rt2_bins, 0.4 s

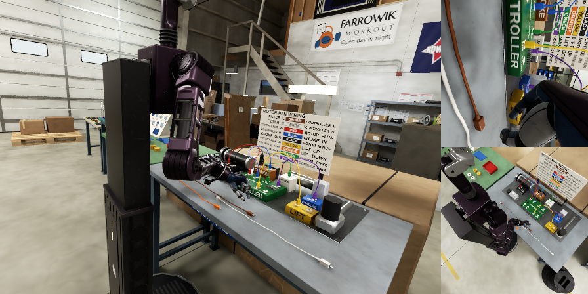R 279 -256 66, 5 -77 -64, 100 7 0, 8, tips 13 25 103, 13 54 104, 5 36 62, -8 34 55, -18 33 49. Base. Camera -326 -779 463, 63 74 -24, 77 -63 8

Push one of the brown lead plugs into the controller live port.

0 129 112 95 129 127 126 217 127 125 129 127 132 129 128 128 129 128 128 128 128 128 129 128 128 128
